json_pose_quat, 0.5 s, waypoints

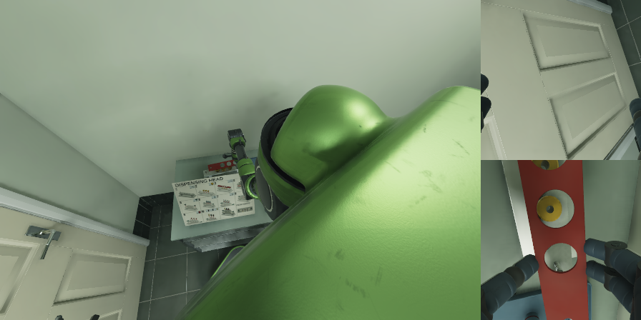R 470 -514 120, 20 -13 -97, 76 -60 24, 40, tips 0 -29 145, 12 29 146, -12 29 146. L 427 422 197, 68 18 -71, -68 -18 -71, 126, tips 0 75 145, 12 -74 147, -12 -74 147. Base. Head -52 55. Camera 77 -58 1003, 35 -45 -82, -79 -61 0
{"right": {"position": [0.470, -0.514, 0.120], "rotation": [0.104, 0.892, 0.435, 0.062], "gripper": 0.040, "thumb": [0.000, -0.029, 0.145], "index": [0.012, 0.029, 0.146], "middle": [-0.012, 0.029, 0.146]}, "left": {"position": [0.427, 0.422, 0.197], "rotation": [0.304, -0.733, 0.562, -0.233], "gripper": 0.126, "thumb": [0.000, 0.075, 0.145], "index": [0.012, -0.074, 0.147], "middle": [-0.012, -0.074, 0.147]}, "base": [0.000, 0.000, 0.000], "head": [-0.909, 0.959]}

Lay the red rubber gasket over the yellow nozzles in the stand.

{"right": {"position": [0.495, -0.486, 0.102], "rotation": [0.001, 0.899, 0.438, 0.017], "gripper": 0.025, "thumb": [0.000, -0.008, 0.138], "index": [0.012, 0.011, 0.141], "middle": [-0.012, 0.011, 0.141]}, "left": {"position": [0.427, 0.421, 0.197]}, "head": [-0.907, 0.959]}
